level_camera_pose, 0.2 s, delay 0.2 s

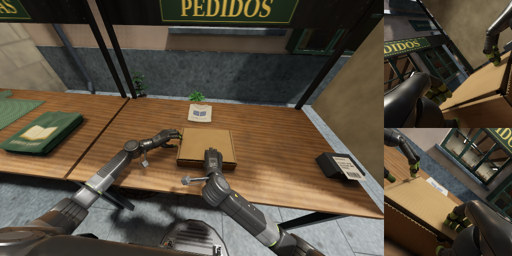R 76 560 320, 4 90 43, 8 -43 90, 40, tips 15 20 124, 21 74 126, 4 75 125, -12 74 122, -27 76 110. L -79 555 432, 67 66 34, -59 75 -31, 39, tips 15 -20 125, 21 -74 126, 4 -74 125, -12 -75 121, -27 -77 109. Base. Camera 1462, 0 72 70, 100 0 0
R519640330504590543508457590040t500500500i500500500m500500500r500500500l500500500 L480639358567566534441575469039t500500500i500500500m500500500r500500500l500500500 B500500500

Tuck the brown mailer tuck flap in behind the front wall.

R519642330504591542508458590038m500497501 L481642359567566534441575469039i500500499
